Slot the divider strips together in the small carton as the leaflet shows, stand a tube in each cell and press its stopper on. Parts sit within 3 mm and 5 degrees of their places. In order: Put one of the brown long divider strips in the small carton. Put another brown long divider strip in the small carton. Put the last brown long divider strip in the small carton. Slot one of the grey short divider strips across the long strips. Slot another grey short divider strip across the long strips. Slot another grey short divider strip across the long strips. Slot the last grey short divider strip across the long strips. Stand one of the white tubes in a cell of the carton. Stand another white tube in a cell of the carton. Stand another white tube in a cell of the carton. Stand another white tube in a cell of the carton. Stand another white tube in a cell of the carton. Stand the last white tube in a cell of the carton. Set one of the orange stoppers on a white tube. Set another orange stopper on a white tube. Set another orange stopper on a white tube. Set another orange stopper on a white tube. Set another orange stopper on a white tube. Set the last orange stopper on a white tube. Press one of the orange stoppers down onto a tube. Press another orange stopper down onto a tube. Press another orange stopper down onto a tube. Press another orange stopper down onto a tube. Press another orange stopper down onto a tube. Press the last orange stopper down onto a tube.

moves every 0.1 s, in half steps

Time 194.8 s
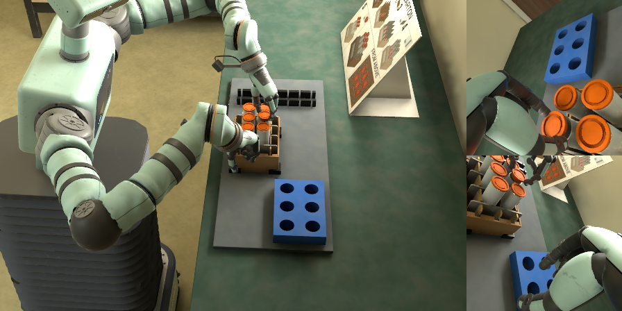C543 R494743504500600500576500565023t513515605i512564605m505537562e427714437 L507751557501600499434501575017t512482604i512441605m506463555e476719647

L497506503
hold
L497498501
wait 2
Lt501496500i501504500
Lt500501500i500501500
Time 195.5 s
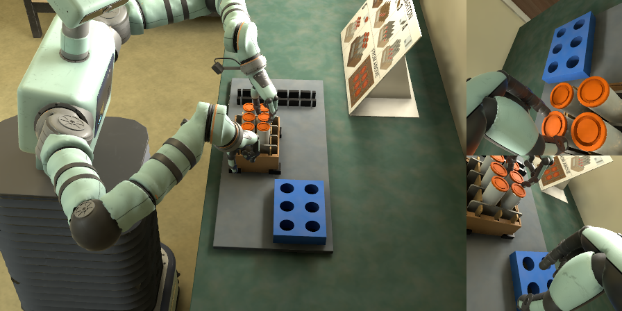C543 R494743504500600500576500565023t513515605i512564605m505537562e427714437 L507752557502600499434501575017t513482605i513441605m506463555e476719647

Li500499500
L497494501t500502500i500498500
L499488502t500502500i500497500
L499482502t500502500
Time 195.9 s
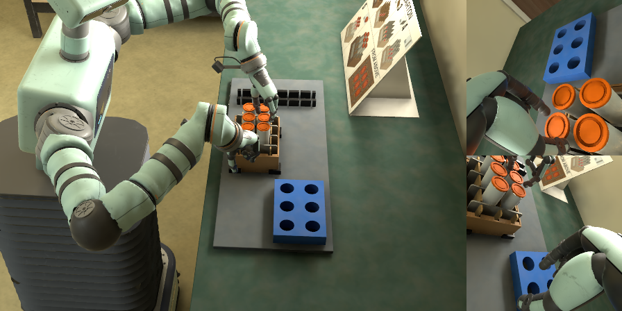C543 R494743504500600500576500565023t513515605i512564605m505537562e427714437 L507751557501600499434501575021t512484605i512439605m506463555e476719647

L497482501501500503500i500498500m500500502
L497482503m500500504
Li500499500m500500505
L497494501m500500505
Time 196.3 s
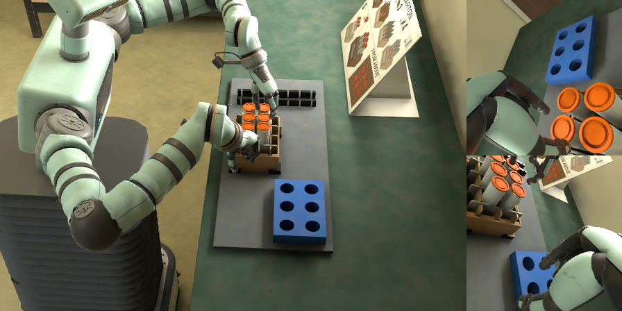C543 R494743504500600500576500565023t513515605i512564605m505537562e427714437 L507749557500600500434500575022t512485605i512437605m506463559e476717646

hold
hold
Lt500496500i500503500
Lt500491500i500509500
Lt500487500i500513500
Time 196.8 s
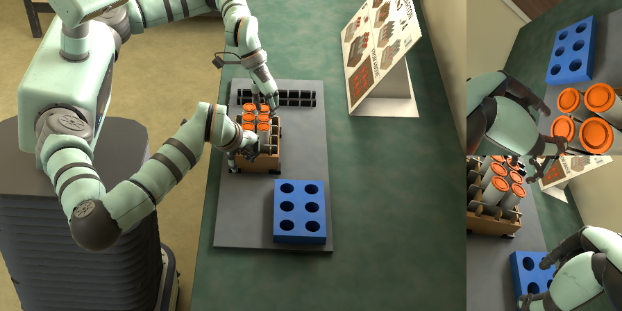C543 R494743504500600500576500565023t513515605i512564605m505537562e427714437 L507749557500600500434500575015t512480605i512442606m506463562e476717646

Lt500488500i501511500
Lt501495499i501505499
Lt500499500i500503500
Lt500499499i500502499
L499496504t500493498i501508498m500500499
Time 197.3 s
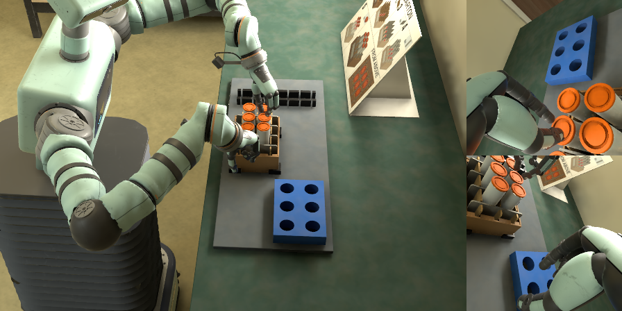C543 R494743504500600500576500565023t513515605i512564605m505537562e427714437 L507749557500600500434500575002t513472604i513452605m506463562e476717646

L499498504499500502500t500499500i500501500m500500501
L499506502t500498500i500502500
L499516502t501494498i501506498m500500498
L497524501t500501501i500498501m499500500
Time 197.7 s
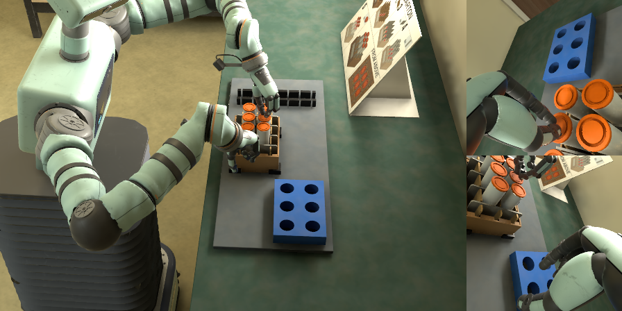C543 R494743504500600500576500565023t513515605i512564605m505537562e427714437 L507751557499600500434500575000t513467603i514457604m506463561e476718647

L497528501t500502501
L497526503t500504502i499494502
L499520504502500501500i499493502m500500501
L503496503t499506502i498492502
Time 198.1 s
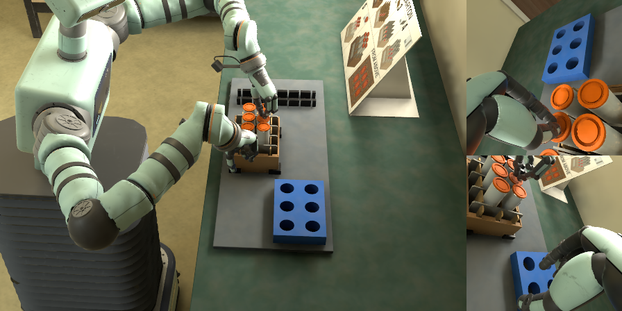C543 R493743504500600500576500565023t513515605i512564605m505537562e428714437 L507751557500600499434500575000t513466603i514456604m505464562e476719647

L503474497t499507502i498491502
L498474467
L488488442t500501500i500500499
L488504459t500498499i500503499
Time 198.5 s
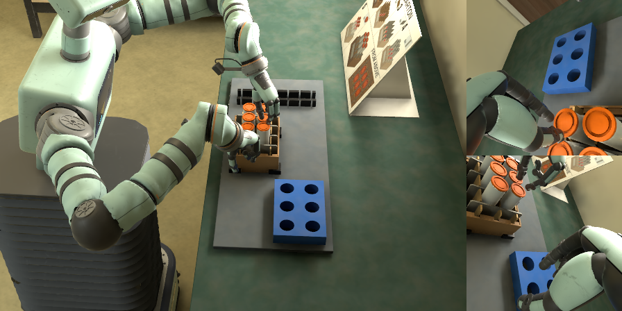C543 R494743504500600500576500565023t513515605i512564605m505537562e428714437 L507749549499600500434499575003t512472605i513449605m505463563e478716640

L492516486
L497526501i500501500
L500528504
L500528504t501497499i501503499m500500499
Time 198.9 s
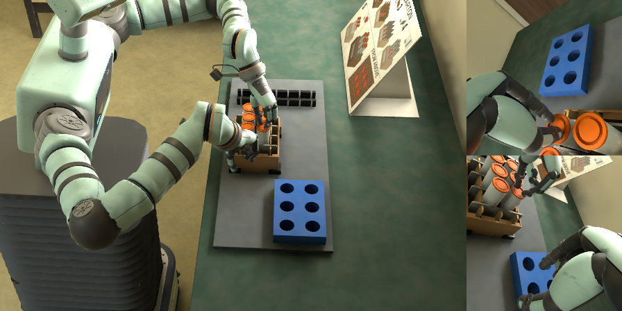C543 R493742504500600500576500565023t513515605i512564605m505537562e428714437 L506751548500600499434501575000t512470604i513451605m505463563e479718638

L500522504t501491497i501509497m500500498
L503498503t502486495i503514495m500500497
L496476505t502485495i503516494
L462472504i501509496m500500497
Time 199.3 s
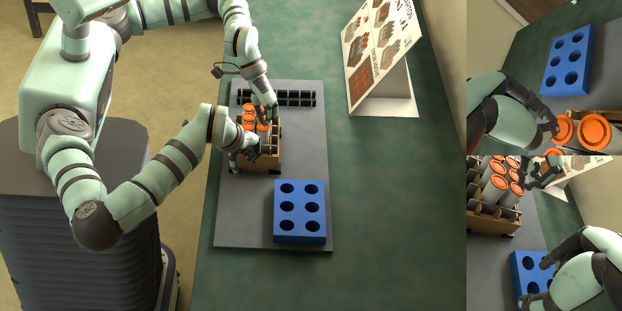C543 R495743504500600500576500565023t513515605i512564605m505537562e428715437 L505749548499600500433500575000t513464602i515457603m505463560e479717638

L430486503
L445504502t500506502i499494502m500500502
L480516503m500500502
L499526502
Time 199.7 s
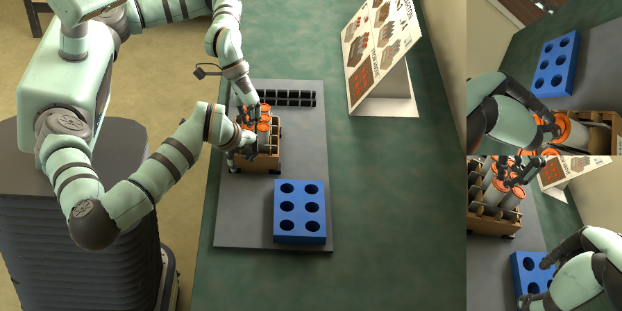C543 R494742504500600500576500565023t513515605i512564605m505537562e427714437 L496751548500600500434500575000t513468604i514453605m505463561e478715640

L501530503m500500502
L499526504
L500520504i499498501
L503498503t500503501i499498501
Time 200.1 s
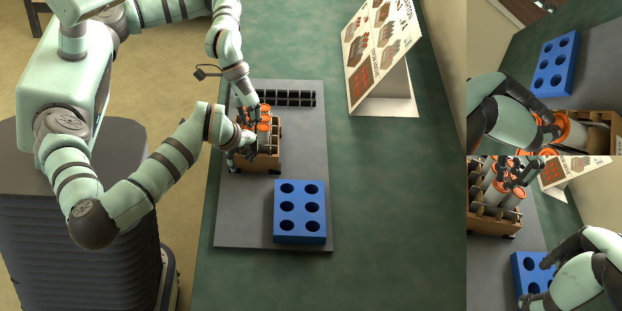C543 R493742504500600500576500565023t513515605i512564605m505537562e428714437 L496751548500600499434500575000t513469604i514453605m505463562e478716640

L503476508t500499500i500501500
L502474537t501493498i501506498m500500498
L499488564t500501500i500499500m500500501
L497504551t500503501m500500501
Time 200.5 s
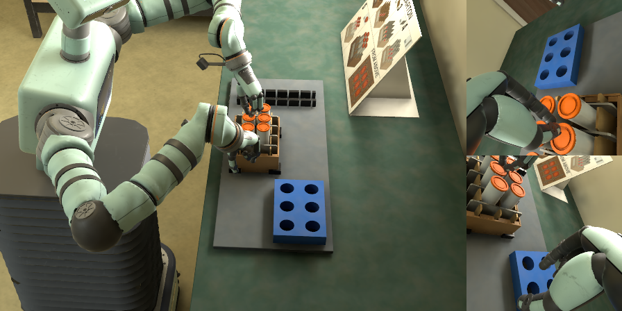C543 R494743504500600500576500565023t513515605i512564605m505537562e428714437 L498749557500600500434500575000t513467604i514454605m505463562e476714647

L496516520m500500501
L499526502
L501530498
L500526500
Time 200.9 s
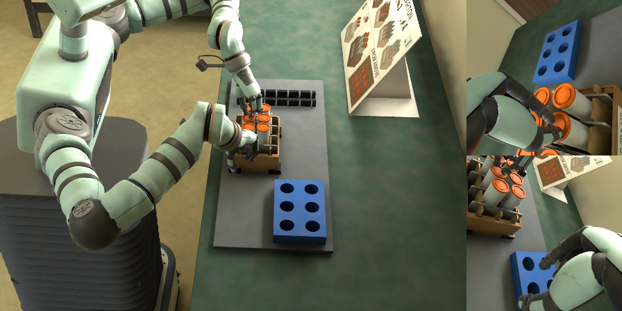C543 R493742504500600500576500565023t513515605i512564605m505537562e428714437 L497751558500600499434501575000t513470604i513452605m505463563e475716649

L501522503
L504498501
L504476506
L501474537
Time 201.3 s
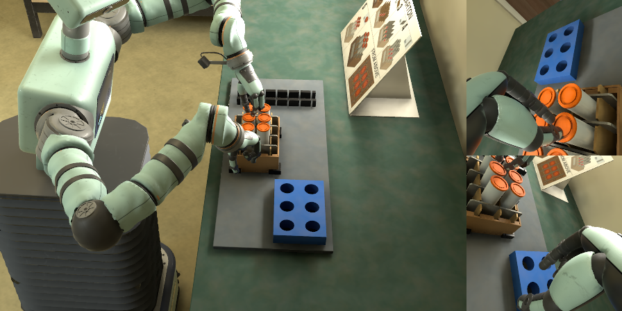C543 R495743504500600500576500565023t513515605i512564605m505537562e428715437 L498749559499600500434499575001t513470605i513451605m505463563e475715649

L495488567
L493504551
L496516520
L501526503
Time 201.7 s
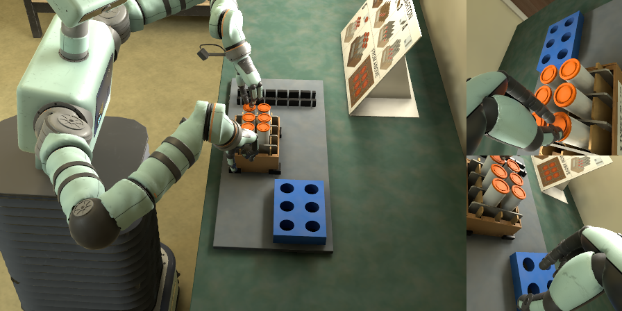C543 R494742505500600499576500565023t513515605i512564605m505537562e427714437 L498751568500600499434500575001t513470605i513451605m505463563e471716658

L501530498
L498528499t500499500
L500522500
L504500501
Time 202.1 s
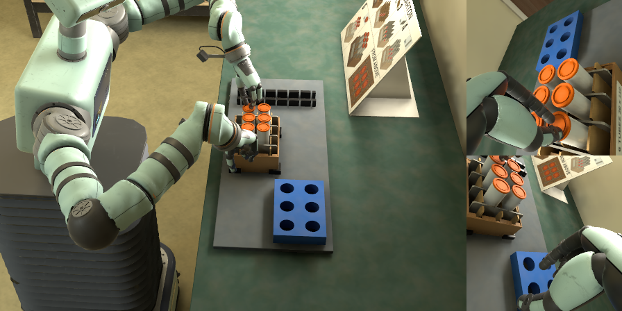C543 R493742504500600500576500565023t513515605i512564605m505537562e428714437 L497751567500600500434500575001t512471605i513451605m505463563e471717658

L508476501
L536474497
L555488496
L539506500
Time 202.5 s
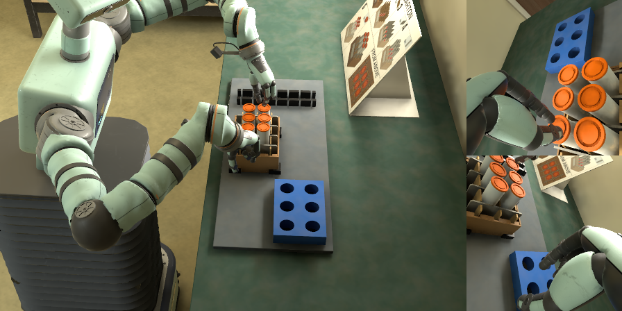C543 R494743504500600500576500565023t513515605i512564605m505537562e428714437 L507749567499600500434499575000t513470605i513451605m505463563e472716655

L512516503
L500526500
L497530501
L499528502
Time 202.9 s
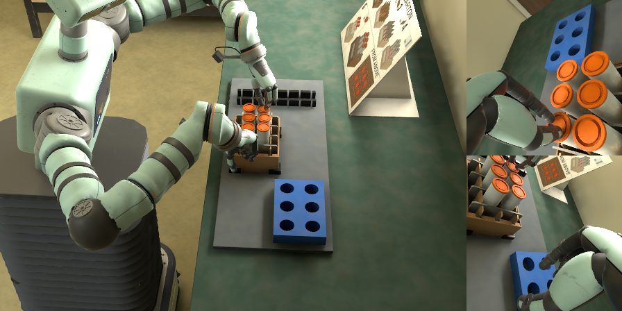C543 R493742504500600500576500565023t513515605i512564605m505537562e427714437 L507751567500600499434501575000t513469604i513451605m505463563e473718655

L501522503t500501500
L503498503i500501500
L504476501
L499472502
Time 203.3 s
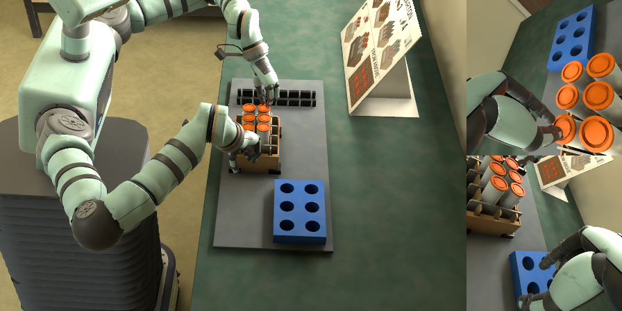C543 R495743504500600500576501565023t513515605i512564605m505537562e428715437 L508749567499600500434499575000t513470604i513451605m505463563e473717655

L493480502
hold
hold
L500488506t500503500i499497500
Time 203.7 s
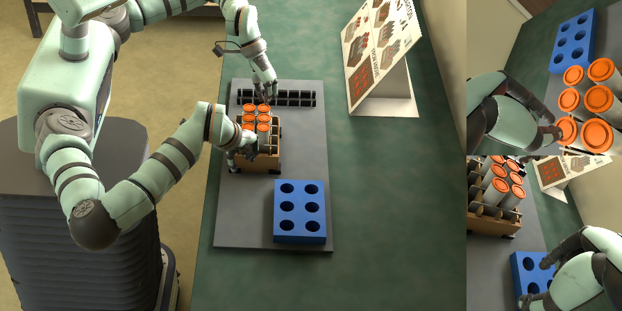C543 R494742504500600500576500565023t513515605i512564605m505537562e427714437 L507747567500600500434500575000t513470604i513452605m505463563e473715655

L500474515t500509500i499491500
L496468543t500511500i499488500
L489468571t500509500
L487476587i500495500
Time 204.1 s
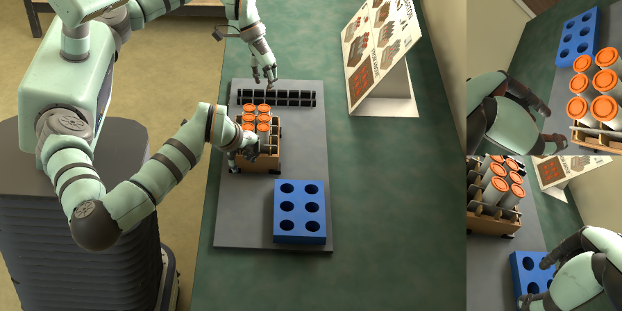C543 R494743504500600500576500565023t513515605i512564605m505537562e427714437 L507742575500600500434500575015t512480605i512441605m505463563e468713662

L489486594
L491492593
L492492585
L492494564
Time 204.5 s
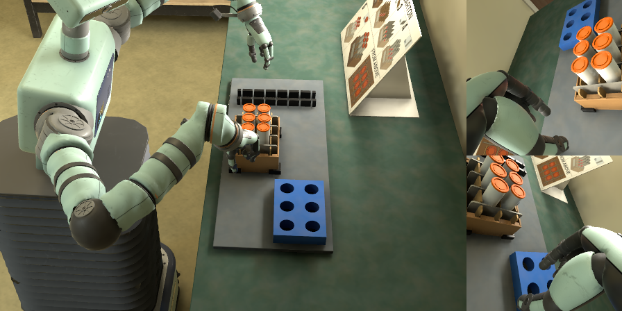C543 R494742505500600500576500565023t513515605i512564605m505537562e427714437 L505739595500600499434500575018t512482604i513440605m505463563e456712677

L493496540
L496496520
hold
hold
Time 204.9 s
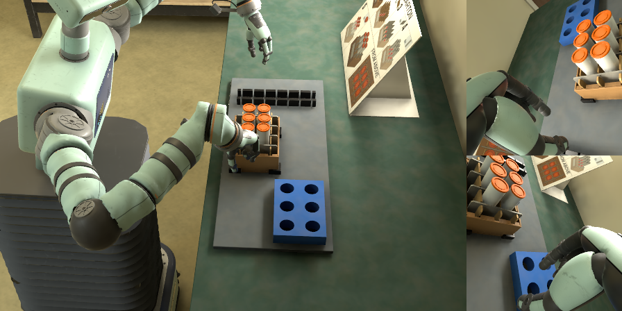C543 R494743504500600500576500565023t513515605i512564605m505537562e428714437 L504739601500600500434500575018t512482604i513440605m505463563e452712680

hold
hold
hold
hold
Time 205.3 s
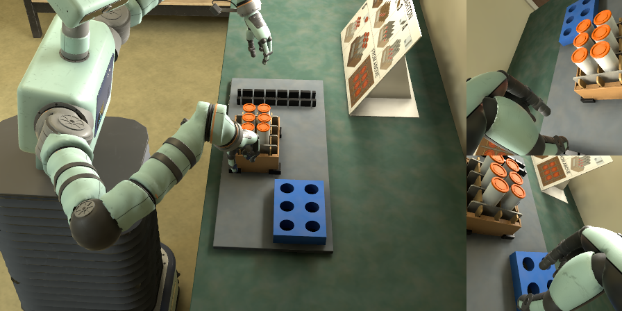C543 R494742505500600500576500565023t513515605i512564605m505537562e428714437 L504739601500600500434500575018t512482604i513440605m505463563e452712680

hold
hold
hold
hold
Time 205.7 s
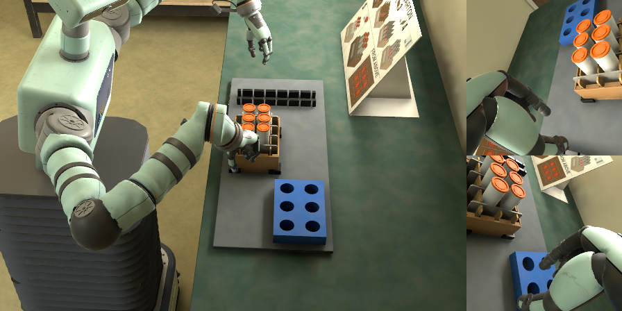C543 R494743504500600500576500565023t513515605i512564605m505537562e428714437 L504739601500600500434500575018t512482604i513440605m505463563e452712680

done
